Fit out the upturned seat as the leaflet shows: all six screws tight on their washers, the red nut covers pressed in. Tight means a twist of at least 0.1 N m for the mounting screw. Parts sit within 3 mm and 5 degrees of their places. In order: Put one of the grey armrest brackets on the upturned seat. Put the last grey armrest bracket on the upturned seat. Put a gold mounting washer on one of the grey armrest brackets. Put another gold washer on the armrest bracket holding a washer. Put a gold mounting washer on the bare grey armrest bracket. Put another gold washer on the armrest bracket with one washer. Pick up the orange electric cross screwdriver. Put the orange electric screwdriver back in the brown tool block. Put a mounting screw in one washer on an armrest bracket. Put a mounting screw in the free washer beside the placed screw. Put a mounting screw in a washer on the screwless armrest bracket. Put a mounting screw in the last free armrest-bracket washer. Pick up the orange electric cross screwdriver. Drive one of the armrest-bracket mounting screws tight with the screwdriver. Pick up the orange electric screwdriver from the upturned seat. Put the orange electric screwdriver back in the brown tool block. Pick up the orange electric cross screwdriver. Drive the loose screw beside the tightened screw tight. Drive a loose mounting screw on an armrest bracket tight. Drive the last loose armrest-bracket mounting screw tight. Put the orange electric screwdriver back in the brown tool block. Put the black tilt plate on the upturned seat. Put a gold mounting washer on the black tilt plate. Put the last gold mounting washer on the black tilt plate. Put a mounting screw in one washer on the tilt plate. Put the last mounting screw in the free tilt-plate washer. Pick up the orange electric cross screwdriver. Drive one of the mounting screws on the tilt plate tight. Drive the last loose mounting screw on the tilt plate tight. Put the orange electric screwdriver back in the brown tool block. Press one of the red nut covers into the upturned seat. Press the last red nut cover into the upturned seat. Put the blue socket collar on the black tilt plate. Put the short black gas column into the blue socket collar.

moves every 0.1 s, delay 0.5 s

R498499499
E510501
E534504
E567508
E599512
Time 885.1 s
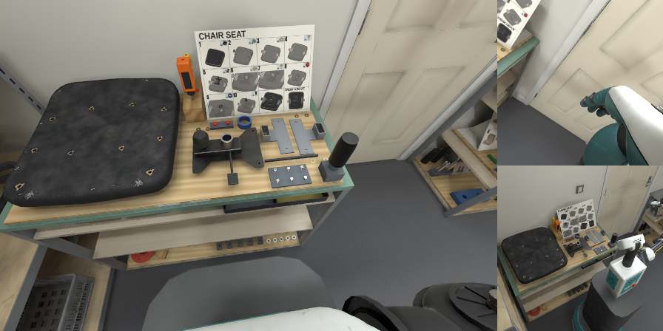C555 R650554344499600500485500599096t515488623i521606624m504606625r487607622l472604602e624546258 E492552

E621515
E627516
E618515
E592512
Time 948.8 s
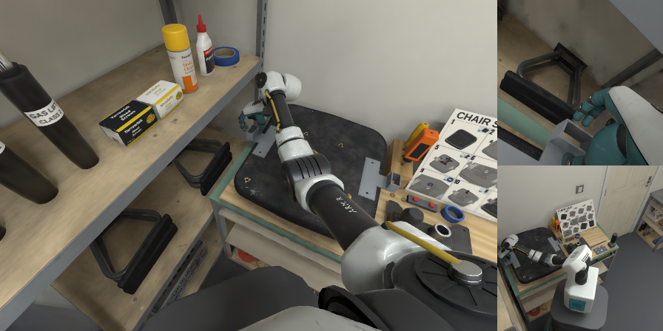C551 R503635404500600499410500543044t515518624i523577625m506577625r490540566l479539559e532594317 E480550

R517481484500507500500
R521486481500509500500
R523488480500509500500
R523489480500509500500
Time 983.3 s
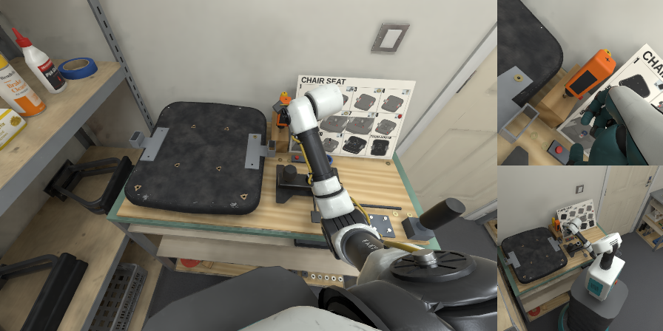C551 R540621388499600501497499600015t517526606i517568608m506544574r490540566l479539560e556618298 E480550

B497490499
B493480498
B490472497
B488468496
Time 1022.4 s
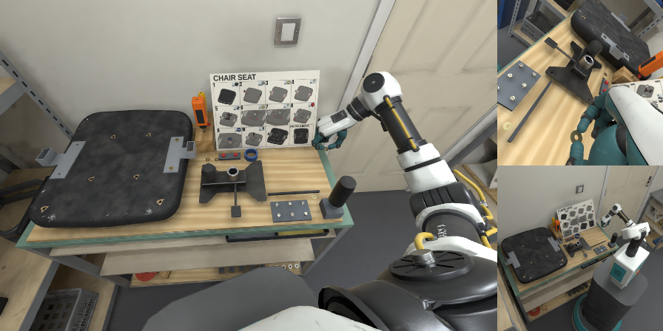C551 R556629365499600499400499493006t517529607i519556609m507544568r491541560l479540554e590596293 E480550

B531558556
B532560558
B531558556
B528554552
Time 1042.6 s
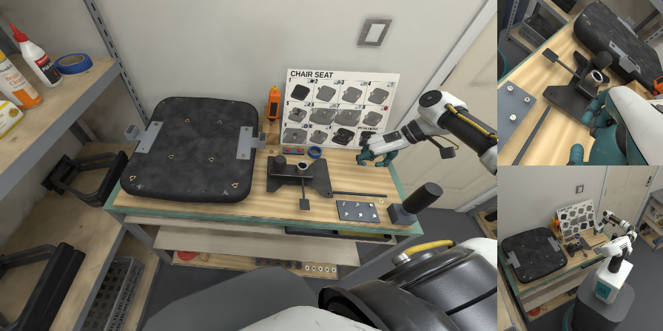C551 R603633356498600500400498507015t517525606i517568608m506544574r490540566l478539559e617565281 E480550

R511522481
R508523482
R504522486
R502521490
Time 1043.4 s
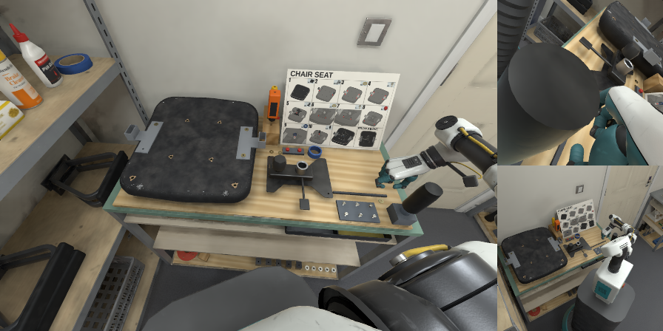C551 R619648344497600499400497502015t517525606i517568608m506544574r490540566l478539559e616570279 E480550

hold
hold
R498498499
R498499499
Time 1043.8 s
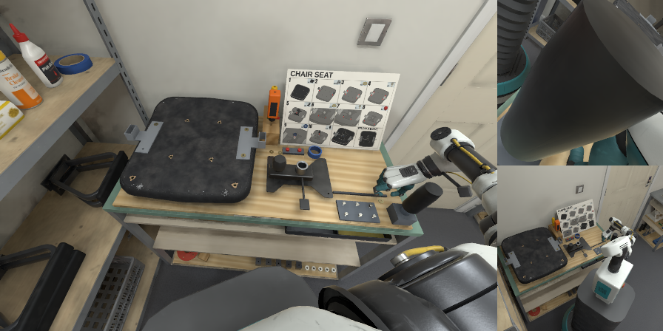C551 R620655342497600499400497502015t517525606i517568608m506544574r490540566l478539559e614576278 E480550

R498501499
R498503498
R498504498
R498504498
R498503498
R498504498
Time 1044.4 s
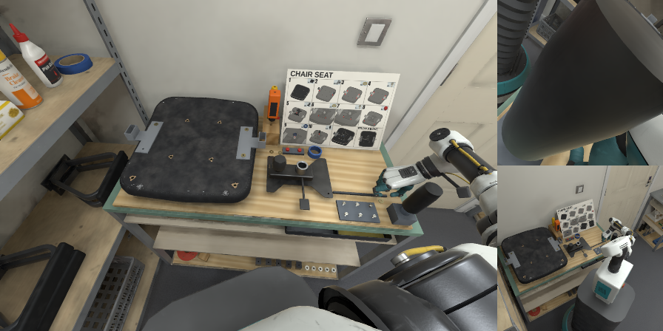C551 R620656342497600499400497502015t517525606i517568608m506544574r490540566l478539559e614577279 E480550

R498504498
R498503498
R499503498
R499504498
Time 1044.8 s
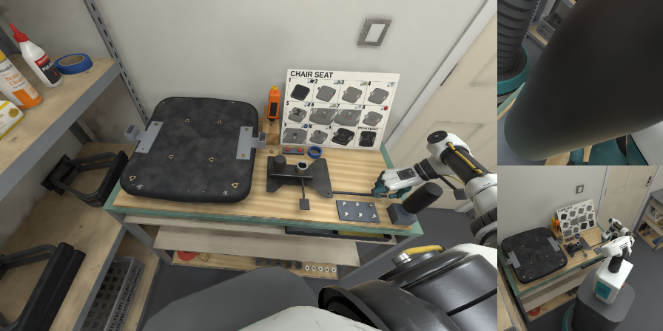C551 R620658342497600499400497502015t517525606i517568608m506544574r490540566l478539559e613579279 E480550

R498504498
R498502499
R498501499
hold
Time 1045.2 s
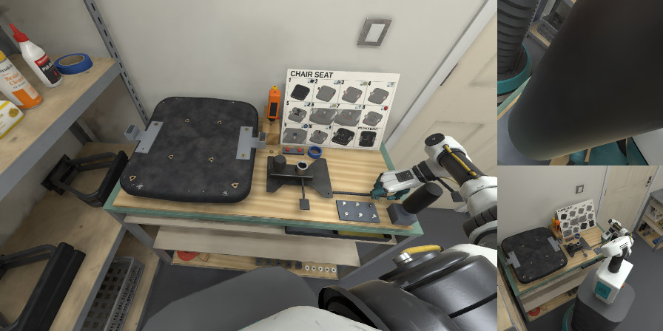C551 R620661342497600499400497502015t517525606i517568608m506544574r490540566l478539559e612581279 E480550

hold
hold
hold
hold
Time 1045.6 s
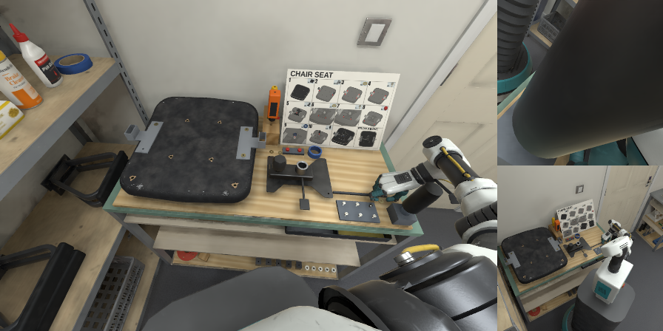C551 R620663341497600499400497502015t517525606i517568608m506544574r490540566l478539559e610583280 E480550

R498497498
hold
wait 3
R498498499
R498499499
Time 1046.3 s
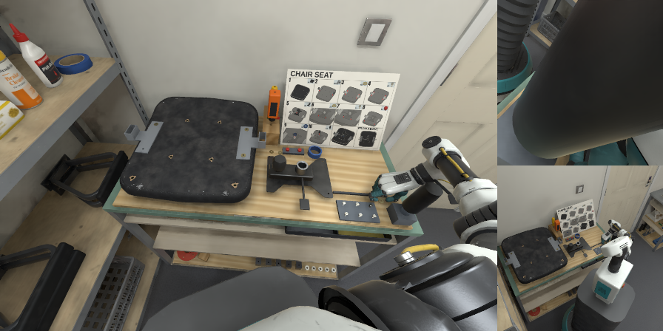C551 R620663341497600499400497502015t517525606i517568608m506544574r490540566l478539559e610584280 E480550

hold
R498499498
R499499498
hold
R498499499
R498499499
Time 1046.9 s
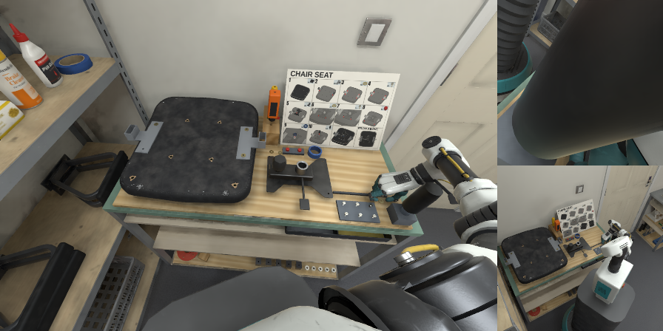C551 R620663341497600499400497502015t517525606i517568608m506544574r490540566l478539559e610584280 E480550

R498499499
Rt501501500
hold
R498499498t501501501
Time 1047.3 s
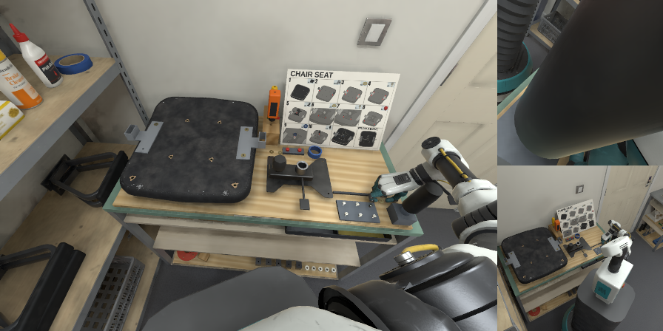C551 R620664341497600499400497502015t517525606i517568608m506544574r490540566l478539559e610584280 E480550

Ri500499500
hold
Rt501505500i501495500
hold
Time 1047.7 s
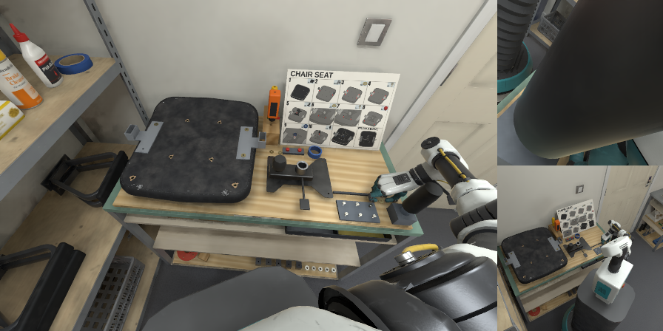C551 R620664342497600499400497502015t517526606i517568607m506544574r490540566l478539559e609585281 E480550

Rt500504500i500495500
Rt500502500i500495500
Rt500502500
R498498499i501495500
Rt500503500i500495500
Rt500504500
R499499498t500501500i500499500
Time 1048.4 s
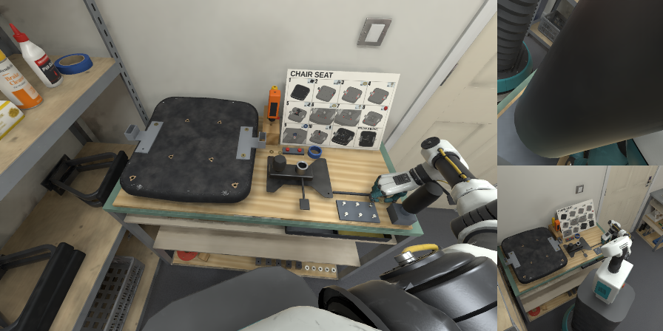C551 R620664341497600499400497502009t518530606i518563607m506544574r490540566l478539559e609585281 E480550

Rt500503498i500497498m500500498r500501498l501500498
Ri501496498m500500497r500500497
Rt500504498i501495498m500500497l501500497
Rm500500497r500500497
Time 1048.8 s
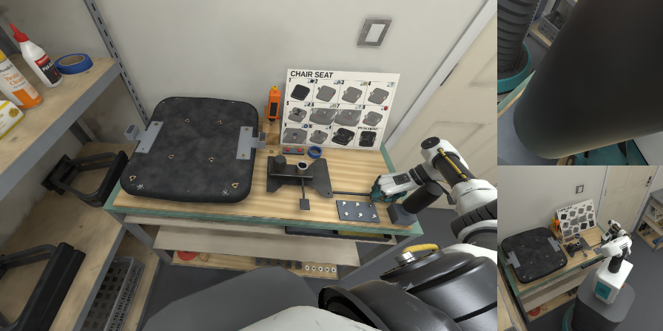C551 R620664342497600499400497502005t518531606i518559608m506544574r490540566l478539559e609585281 E480550

Rm500500497r500500497l500500498
Rm500500497r500500497l500500498
hold
R498498498m500500497r500501497l500501498
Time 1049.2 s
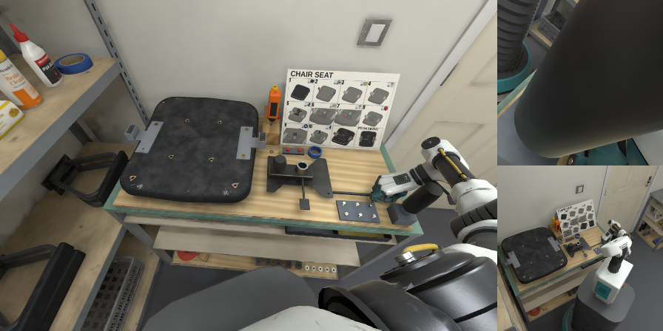C551 R620664341497600499400497502004t518532606i518560608m506544572r490540564l479539558e609585281 E480550

R497496498
R498492498
R499489499m500501498r500501499l500501499
R499488499t500502499i500496498m500501499
R498488499m500500501r500501501l500500501
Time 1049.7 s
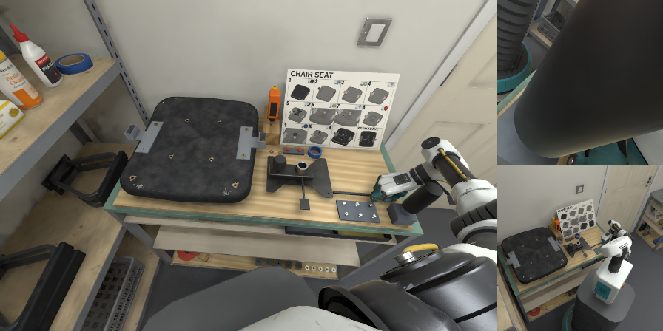C551 R620664342497600499400497502004t518532606i518560608m506544568r490540560l479539555e609585281 E480550

R498487498i501496498
R499488498m500499502r499500502
R499490498m500500502
hold
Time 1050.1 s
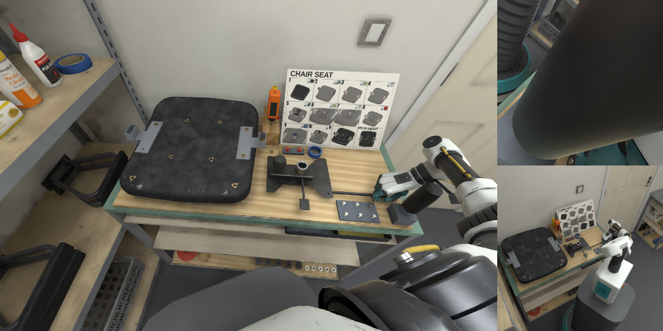C551 R620662341497600499400497502004t517532607i518559608m506544565r490541558l479540553e611583280 E480550

R499497498
hold
hold
R498490500
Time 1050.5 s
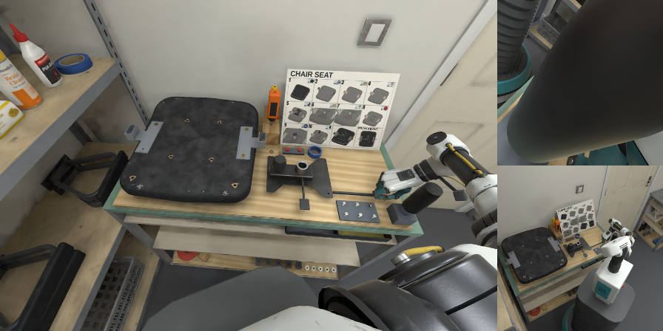C551 R620658341497600499400497502004t517532607i518559608m506544566r490542559l478540554e613579278 E480550

R497481501
R496471504
R494466508
R491463515500501499500
R488464520500502499500
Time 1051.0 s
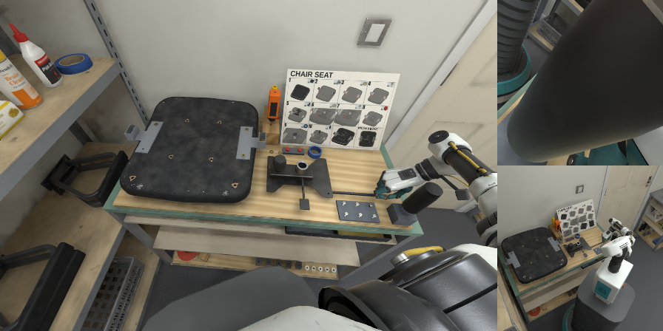C551 R620657341497600499400497502004t517532607i518559608m506544568r490542560l478540554e614578278 E480550

R484466522500502499500
R481469521500502499500
R474475517500503499500
R467480514501504499500
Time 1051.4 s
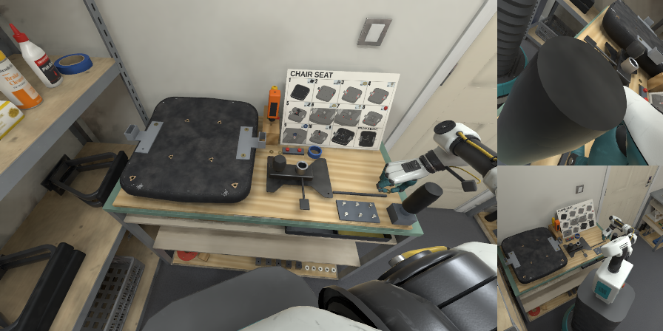C551 R619648343497600499400497502004t517532607i518559608m506544568r490542560l478540554e617569278 E480550

R461484511501504500500
R460487510500504500500
R459489511500504500500
R459490511501504500500
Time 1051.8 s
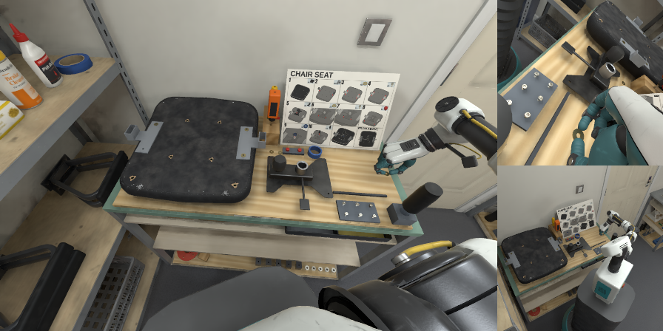C551 R614635352499600499400499504004t517532607i518559608m506544568r490542560l478540554e617565281 E480550

R459489511501504501500
R460489511500504501500
R463490510500503500500
R469491509500503500500
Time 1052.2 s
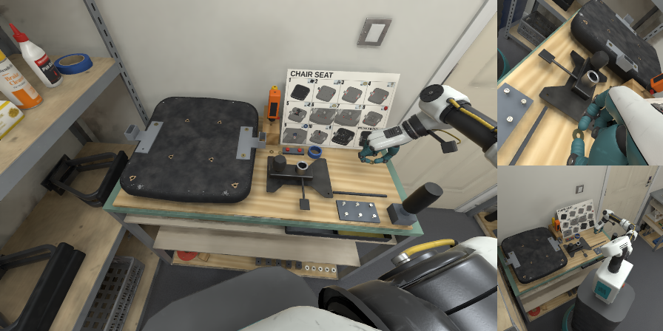C551 R599628358500600499400500510004t517532607i518559608m506544568r490542560l478540554e617562281 E480550

R476493506
R483494504501501500500
R490496501
hold
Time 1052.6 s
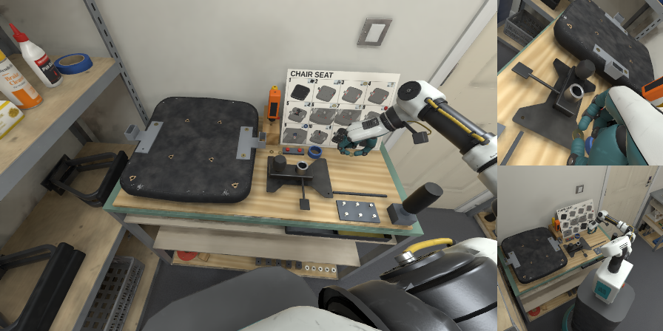C551 R583625363499600499401499516004t517532607i518559608m506544568r490542560l478540554e615570283 E480550

hold
hold
hold
hold
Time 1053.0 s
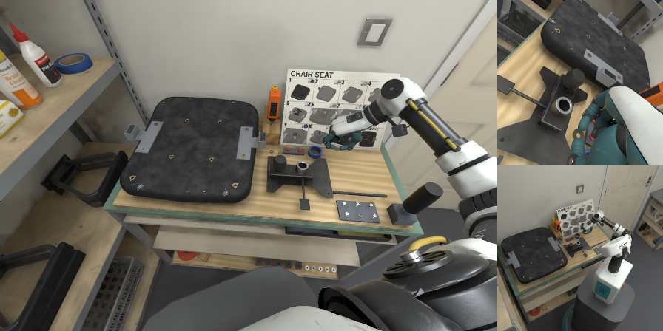C551 R571624370499600500402500519004t517532607i518559608m506544568r490542560l478540554e608580289 E480550

R500499500
hold
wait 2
B501502504
B505507514
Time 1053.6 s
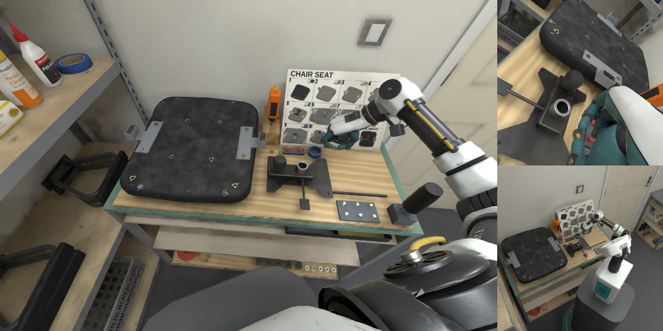C551 R572622366499600500402499518004t517532607i518559608m506544568r490542560l478540554e610578285 E480550

B511514529
B516521544
B519527556
B522532565
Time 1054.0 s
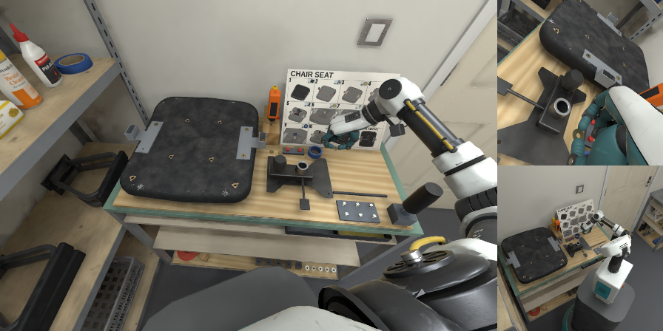C551 R572622366499600500402499518004t517532607i518559608m506544568r490542560l478540554e610579286 E480550

B523534570
B523535571
B523533568
B521530561
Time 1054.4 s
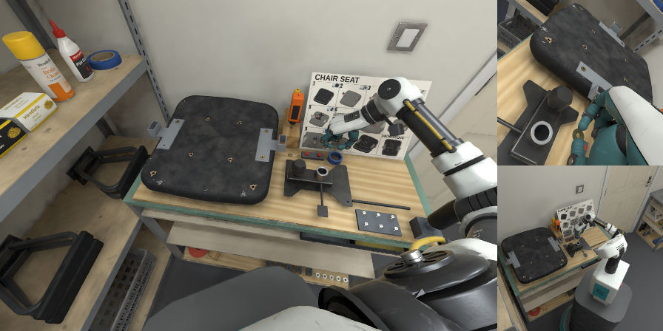C551 R568626373499600500402499518004t517532607i518559608m506544568r490542560l478540554e608583290 E480550

B517524550
B513518538
B508511523
hold
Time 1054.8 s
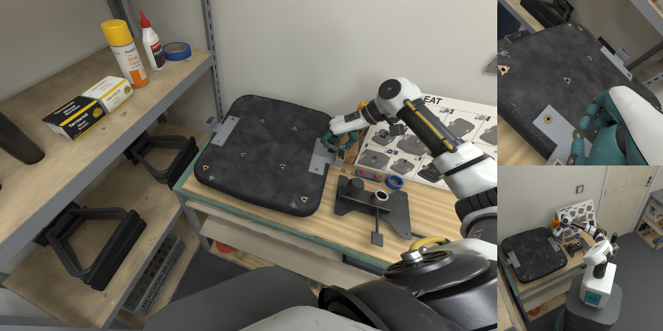C552 R561624366500600500401500516004t517532607i518559608m506544568r490542560l478540554e605580283 E480550

hold
R495499500500503500500 B500500500
R486499504500507500500
R476499508500511500500
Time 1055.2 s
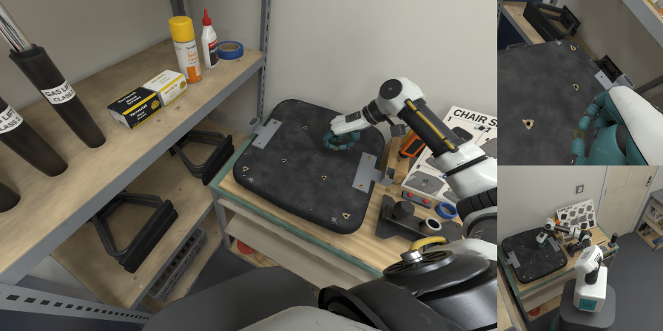C551 R568623371500600500402500518004t517532607i518559608m506544568r490542560l478540554e609579289 E480550

R472499509500514500500
R470499510500516500500
R469498511501517500500
R468498512501517500500
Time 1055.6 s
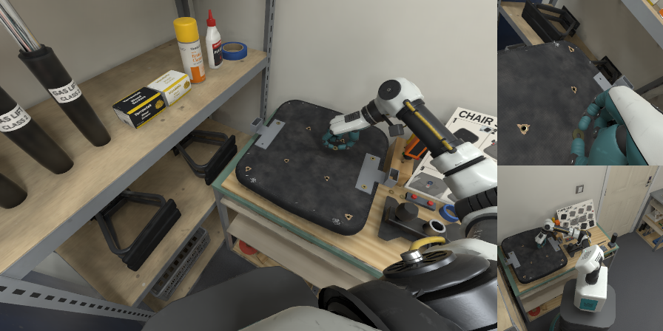C551 R570626371499600500403500523004t517532607i518559608m506544568r490542560l478540554e607582289 E480550

R467499513500517500500
R467500513500517500500
R467500513500517500500
R468501513501517500500t501503498
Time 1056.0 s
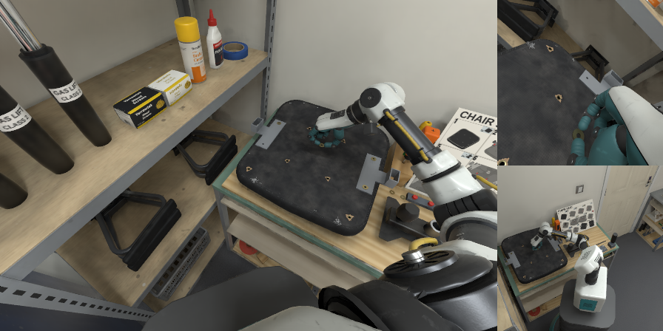C551 R558623375499600499408500540004t517532607i518559608m506544568r490542560l478540554e602587291 E480550

R468501513501517500500
R466502514500517499500m500500499r500500499
R464504514500517499500i501495498l501500499
R463509515500515499500t500504498m500500498r500501498
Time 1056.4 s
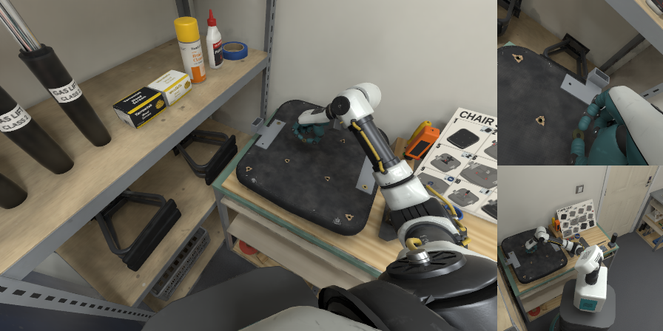C551 R545623381499600500421499561004t517532607i518559608m506544568r490542560l478540554e589600295 E480550

R465514516501512499500l500501499
R470516515501507499500m500501498l500501499
R476517512r500500499
R482514509501501500500
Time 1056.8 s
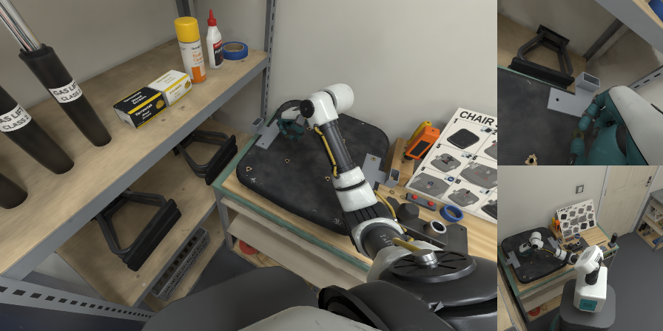C551 R532625387499600500438499578004t518532607i518559608m506544567r490542560l478540554e567611299 E480550

R487511505
R493505502
hold
hold
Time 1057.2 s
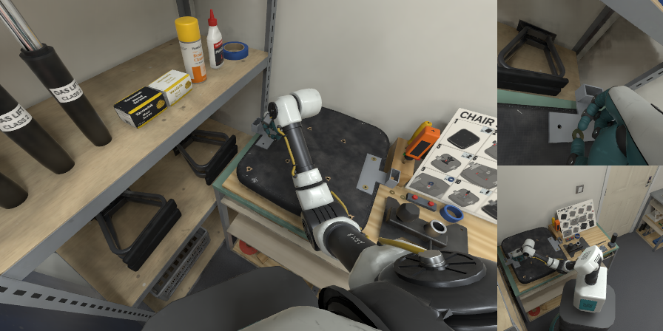C551 R519631393499600500450500587004t518532607i519559609m506545565r490542558l478541553e545615301 E480550

hold
R499500499
R499502499
R499504499
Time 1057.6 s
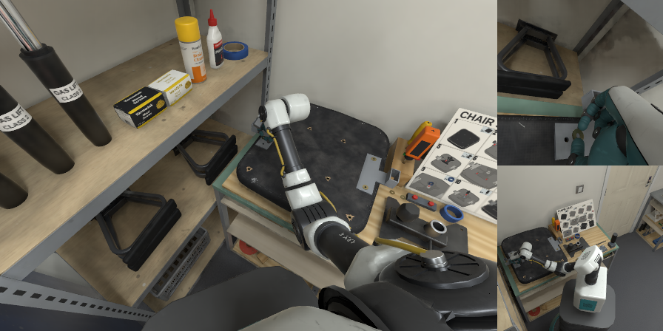C551 R515635395499600500451499587004t518532607i519559609m506545565r490542558l478541552e539615301 E480550

R499505499
R499505499
R499505499
R499505500
R500505499
R500504499
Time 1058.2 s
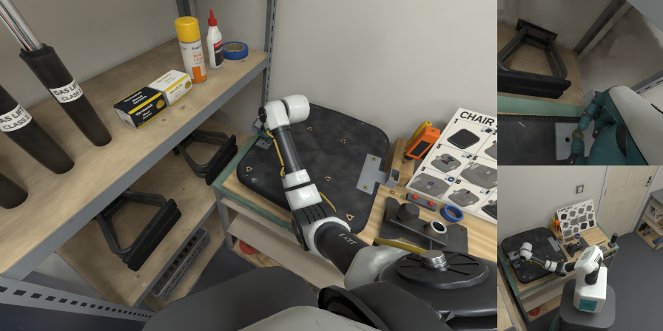C551 R515636396499600501451499587004t518532607i519559609m506545565r490542558l478541552e539616301 E480550

R500504499
R499504499
R499504499
R499504499
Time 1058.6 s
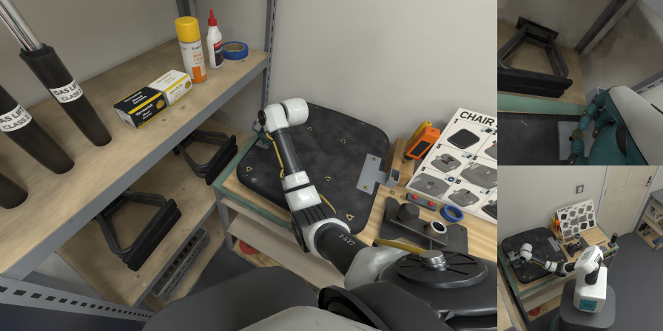C551 R515639396499600501451499587004t518532607i519559609m506545565r490542558l478541552e538616300 E480550

R499502499
R498500499
hold
R499498499
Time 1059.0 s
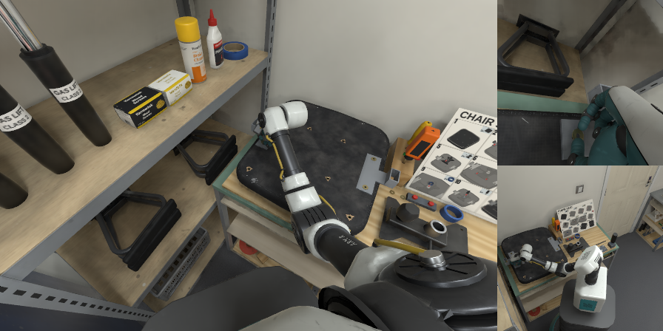C551 R515642396499600501451499587004t518532607i519559609m506545565r490542558l478541552e539616300 E480550

hold
hold
hold
R500499499
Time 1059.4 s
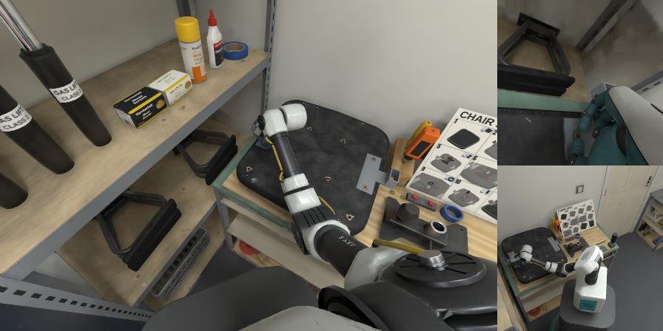C551 R515643396499600501451499587004t518532607i519559609m506545565r490542558l478541552e538617299 E480550

hold
hold
R499499498
hold
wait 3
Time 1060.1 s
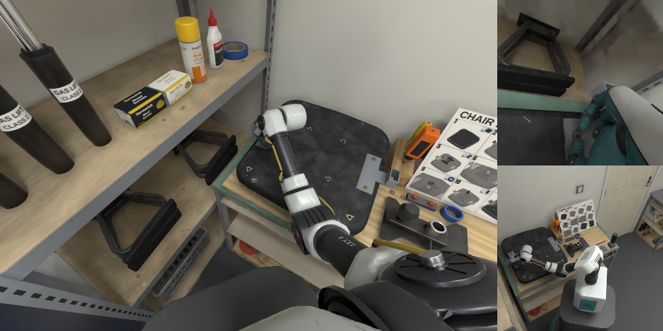C551 R515644396499600501451499587004t518532607i519559609m506545565r490542558l478541552e538617299 E480550

hold
R500499499
hold
R501499499
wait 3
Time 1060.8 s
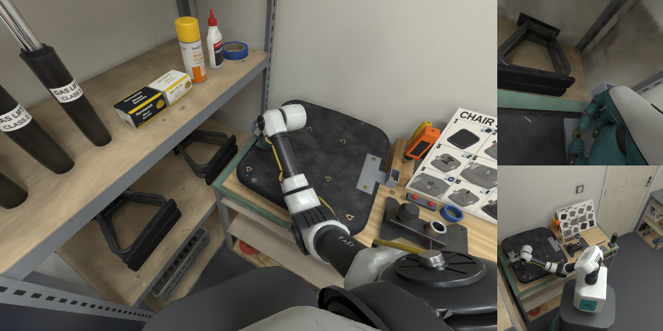C551 R514644396499600501451499587004t518532607i519559608m506545565r490542558l478541552e538617299 E480550

hold
Rt501502499i500498499
Rt501500500i500499500
Rt500498500i500502500
Rt500495500i500505500
Rt499491501i499510500m500499502r500500502l500500502
Rt499494501i498511500m500499505r500500503
Rt499496500i498509499m500499507r500500504l501497503
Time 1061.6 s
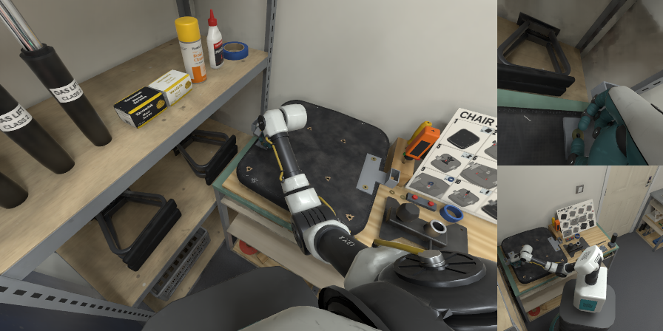C551 R515644396499600501451499587004t518532607i519559608m506545565r490542558l478541552e539617299 E480550

Rm500500506r500500503l501498503
Rt499499499i499500500m500500504l500500503
Ri500497501m500500503r500500502l500500503
Rr500500502
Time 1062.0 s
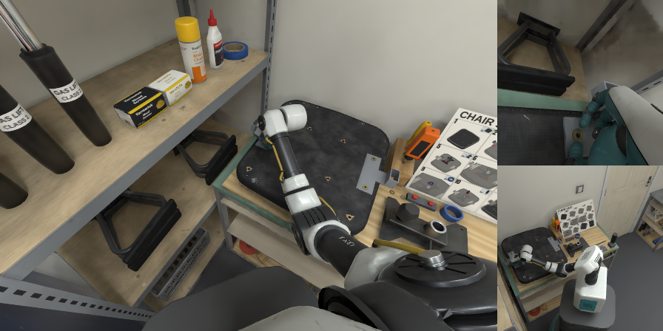C551 R515644396499600501451499587013t518526607i518565608m506544566r490542559l478541553e539617299 E480550

Rt500502500i500499500r500498503
Rt501505499i501497499m500500497r500499500l501500499
Rt501505499r500500497l501500497
Rm500500497r500500497
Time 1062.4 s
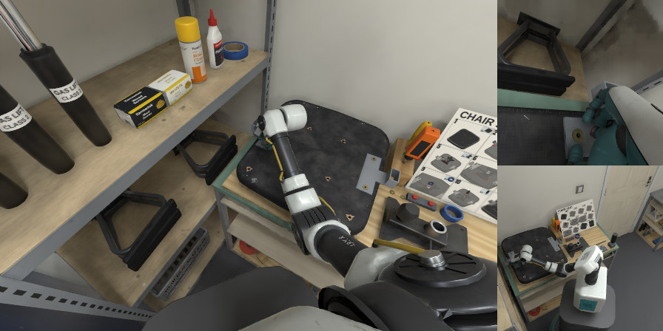C551 R515644396499600501451499587018t517524606i517571607m506544573r490542562l478540557e539617299 E480550

Rt500498501i499501501m500500502r500500502l500500502
Rm500500503r500500502
Rr500500502
R500495499r500500502
R500492499
